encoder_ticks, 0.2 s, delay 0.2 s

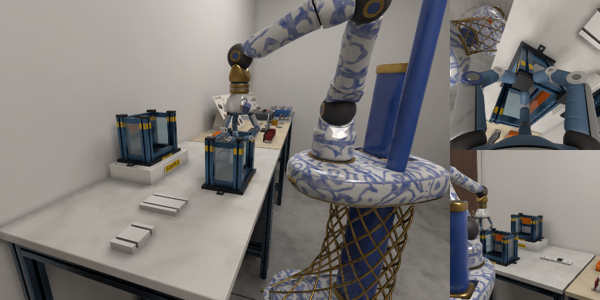R joints -71 36 -89 121 40 64 -6, 413 6 179, -1 -1 -100, 85 -52 0, 31, tips 0 -23 132, 20 11 133, -21 12 133. Torso joints 593. Base. Camera 603 699 355, -20 -94 -28, -98 20 1
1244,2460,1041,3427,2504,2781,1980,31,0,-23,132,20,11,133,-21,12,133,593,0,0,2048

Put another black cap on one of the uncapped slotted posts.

1248,2462,1044,3435,2515,2773,1988,16,0,-11,125,-3,0,116,3,2,116,593,0,0,2048
